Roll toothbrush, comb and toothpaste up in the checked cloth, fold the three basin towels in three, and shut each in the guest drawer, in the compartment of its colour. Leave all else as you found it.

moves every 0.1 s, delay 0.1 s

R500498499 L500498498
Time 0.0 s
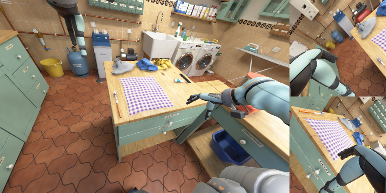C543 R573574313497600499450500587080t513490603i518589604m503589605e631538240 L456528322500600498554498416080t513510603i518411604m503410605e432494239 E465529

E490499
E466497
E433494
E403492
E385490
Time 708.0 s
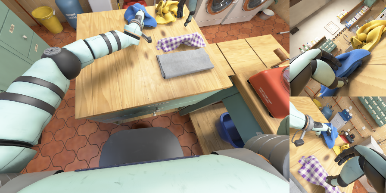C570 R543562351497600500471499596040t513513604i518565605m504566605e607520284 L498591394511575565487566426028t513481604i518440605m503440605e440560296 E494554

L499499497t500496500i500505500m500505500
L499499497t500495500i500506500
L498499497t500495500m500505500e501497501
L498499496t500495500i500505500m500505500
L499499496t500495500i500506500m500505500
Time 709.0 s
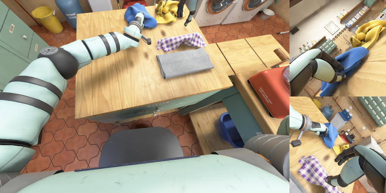C570 R543561351497600500471499596040t513513604i518565605m504566605e608520284 L498592392511575565487566426004t513470605i518453606m503453606e438560296 E494554

Lt500492499m500507499
Lt500496499i499504499m500507499
Lt500491497i499506498m500503498
Lt501482494i498511496m501505497
Lt502475491i498515494m501507496
Lt503473490i497516493m501508496
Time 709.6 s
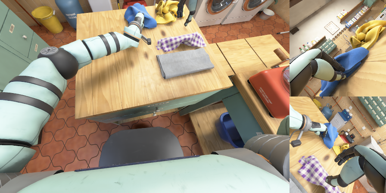C570 R543562351497600500471499596040t513513604i518565605m504566605e607520284 L498592392511575565487566426000t512470606i518457606m503457606e438560296 E494554

hold
hold
Lt503475490
Lt503479491
hold
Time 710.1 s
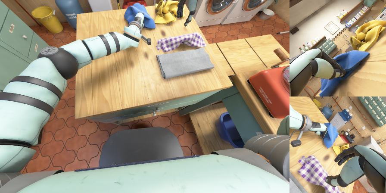C570 R543561351497600500471499596040t513513604i518565605m504566605e607520284 L498592392511575565487566426000t511462604i518464603m504457606e438560296 E494554

hold
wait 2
L498495494
L498492490
L498491490
L498491491
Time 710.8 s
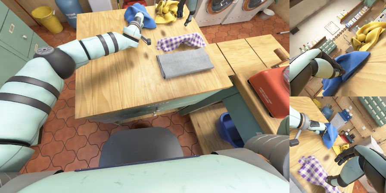C570 R543561351497600500471499596040t513513604i518565605m504566605e608520284 L497591390511575565487566426000t511459604i518464603m504460605e436559295 E494554

L496491490498500500500
L496490487496500501500
L495490487496500501500t502504501i500494502m500499500
L495491488496500501500
L496491487495500501500t502503501
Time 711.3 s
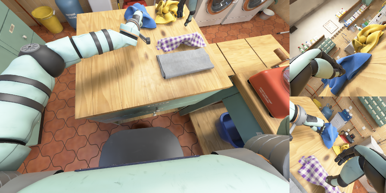C570 R543561351497600500471499596040t513513604i518565605m504566605e608520284 L495586384510578561486562423000t511460604i518462604m504459605e430557295 E494554

L497492488495500500500t503492497i499504498m500503498
L498495492497500500500t503490496i499506498m500504498
Lt503490496
L499498499t503492497
Lt502503501i500498501m500501500
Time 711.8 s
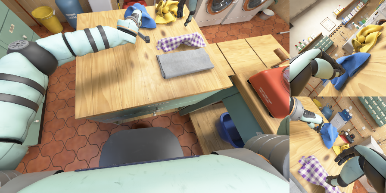C570 R543562351497600500471499596040t513513604i518565605m504566605e608520284 L494584380509582557485558420000t511459603i518461604m503458605e426555295 E494554

Lt502504501i500497501m500500501
Lm500499500
Lt502501500i500499500m500501499
Lt503496499i499501499m500502498
Lt503493498i499503499m500503499
hold
Lt503492498i500503499m501503499
Lt503497499i500501500m501502499
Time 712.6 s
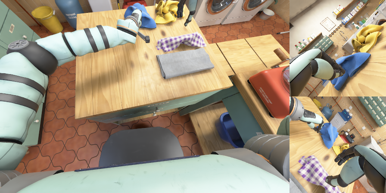C570 R543561351497600500471499596040t513513604i518565605m504566605e608520284 L494584380509582557485557419000t510460604i517462604m503458605e426554295 E494554

Lt503500500i500499500m500501499
Lt502502501i500498501m500500499
Lt503499500i500499500m500501499
Lt503496499i500501500m500502499
hold
Lt503497499i499500500
Lt503499500i499500500
Lt503497499i500501499
hold
Lt503495498i500503499
Lt504491496i499505498m501504498
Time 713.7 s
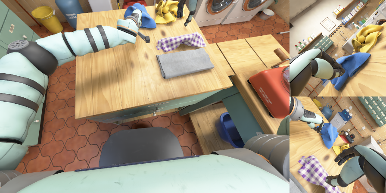C570 R543561351497600500471499596040t513513604i518565605m504566605e608520284 L494584380509582557485557419000t510460603i518461604m503458605e426554295 E494554

hold
Lt503493497
Lt504490496i500506497
Lt504489495m500505497
Li499506497
Lt503488495
Lt503488495i498507497m501506497
Lt504487495
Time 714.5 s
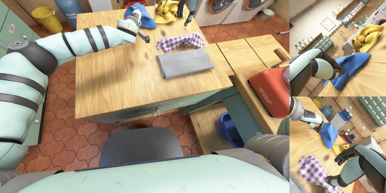C570 R543561351497600500471499596040t513513604i518565605m504566605e608520284 L494584380509582557485557419000t510459603i517462604m503458605e426554295 E494554

Lt505489496i500506498m501505498
Lt505492497i502505498m500504498
Lt505494498i502504498m500504498
Lt504499500i501500500m500502499
R499498499t500501500 L499498498
R497501506501497500500 L493493492498500500500t503501500i500498500m500500499
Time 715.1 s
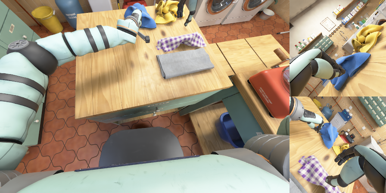C570 R543561351497600500471499596040t513513604i518565605m504566605e608520284 L494584380509582557485557419000t510459603i518462604m503458605e426554295 E494554

R494505514503494501500i500499500m500499500 L486488484496501501500t503502501i500498501e481487498
R492507517504493502500 L483487479494502501500t503509501i500491501m500494500e477483496
R492507518505492502500t500501500 L482487478493502501500i500493501m500497500
R493506518505492502500t500503500i500498500m500499500 L482487477494502501500t502510501i500491501m501495500
R493507517504492503500t500501500i500499500 L483488476494502501500t503506501i500494501m501500500
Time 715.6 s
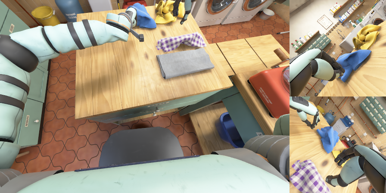C570 R540565359495600504461494592038t513514604i518565605m504565605e605524288 L488580372509586550483551416000t510462603i517459604m503454605e416548293 E494554

R493507518505492503500t500503500i500498500m500498500 L482487477493501501500t501507500i500493500m500494500
R493507519505493502500t499500500i500499500 L482486478493501502500t501502500i500497500m500498500
R490509519504493502500 L482488481494502502500t500507500i500493500m500493500
R486511520504492503500 L481492486494503501500t500502500i500497500m500498500e483484490
R484513521504492503500 L480492489493503501500t500507500i500493500m500493500
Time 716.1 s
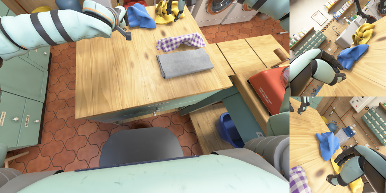C570 R537571370489599510448486584034t513516604i518563605m504563605e600532293 L478574361508591540479541411009t513472604i517449605m503450605e404541289 E494554

R483515521503492502500t500501500i500499500 L481491490494503502500t500502500i500498500m500498500
R483513520504492503500t501503500i500498500m500498500 L482492490494503502500t500507500i500494500m500493500
R484512520504493503500t501500500i500499500m500499500 L482492489494503501500t500502500i500499500m500498500
R484513520504493503500t500502500i500499500m500498500 L483493489494503501500t500507500i500493500m500493500
R484514519504493502500t500500501m499500500 L483494489495503501500t500509500i500492500m500492500
